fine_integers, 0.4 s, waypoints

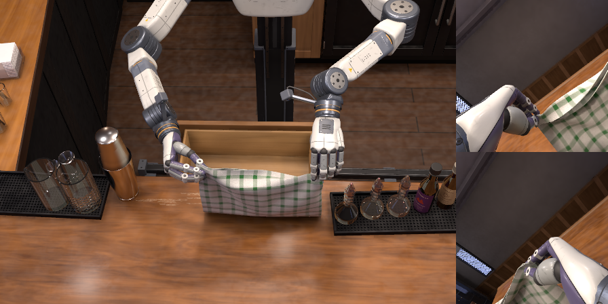R 825 -160 1319, 44 89 -9, 90 -44 3, 0, tips 17 41 125, 21 55 127, 5 51 126, -13 47 122, -28 49 109. L 824 122 1308, 47 -3 -88, -88 6 -47, 0, tips 15 -40 124, 23 -52 126, 4 -51 125, -12 -47 122, -28 -49 110. Base. Camera 1639 40 2453, -61 -10 -79, -7 100 -7
82544,-16017,131857,-16100,-10341,-14939,0,1726,4058,12471,2128,5529,12703,512,5110,12579,-1252,4698,12200,-2784,4933,10934,82427,12173,130808,-18902,20163,-4966,0,1492,-3952,12409,2284,-5161,12606,378,-5050,12469,-1243,-4728,12190,-2765,-4925,10950,0,0,0

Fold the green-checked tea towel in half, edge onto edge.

82569,-16029,130564,-16164,-10298,-15145,0,1900,7177,10889,1907,3145,11678,506,4204,12083,-1249,4683,12193,-2780,4930,10935,82332,12146,129509,-18903,20158,-4987,0,1909,-6987,10918,1869,-3219,11663,458,-4311,12058,-1243,-4724,12191,-2764,-4999,10945,-2,-14,1
